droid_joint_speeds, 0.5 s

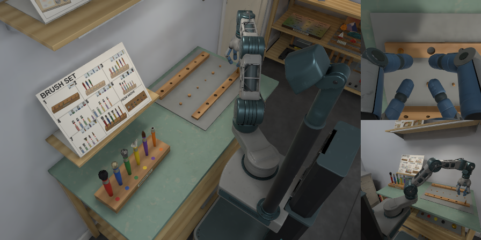R joints 34 22 39 64 0 77 -101, 466 -488 145, 0 1 -100, 70 71 0, 40, tips 0 -29 157, 29 0 157, 0 30 157, -30 0 157. Torso joints 593. Base. Camera -86 751 1184, 39 -52 -76, -80 -60 0

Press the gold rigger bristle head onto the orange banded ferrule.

[0.19, -0.17, 0.40, -0.45, -0.01, 0.06, -0.02, 0.75, 0.000, 0.000, 0.000, 0.000, 0.000, 0.000, 0.000, 0.000, 0.000, 0.000, 0.000, 0.000, 0.000, 0.000, 0.000, 0.000]
